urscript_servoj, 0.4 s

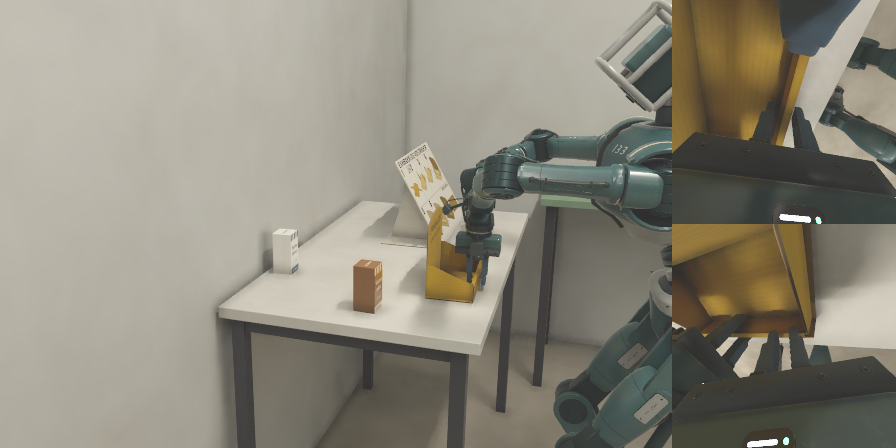R joints 84 44 -98 102 100 -68 55, 426 -121 62, -13 31 -94, -3 -95 -31, 15. L joints 94 5 -115 88 95 -66 -11, 423 -29 27, 0 -1 -100, -100 3 0, 24. Torso joints 369. Base. Camera 301 1682 647, 27 -92 -27, -96 -28 -1
servoj([1.4670, 0.7593, -1.7107, 1.7763, 1.7497, -1.1878, 0.9541]) # right
rq_move(220) # right
servoj([1.6339, 0.0922, -2.0016, 1.5354, 1.6535, -1.1443, -0.1867]) # left
rq_move(198) # left
set_torso([0.369])
set_base([0.000, 0.000, 0.0000])

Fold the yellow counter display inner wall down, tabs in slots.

servoj([1.4804, 0.7707, -1.7029, 1.8006, 1.7542, -1.2039, 0.9704]) # right
rq_move(217) # right
servoj([1.6603, 0.1009, -1.9769, 1.5515, 1.6726, -1.1724, -0.1862]) # left
set_base([0.000, 0.000, 0.0001])
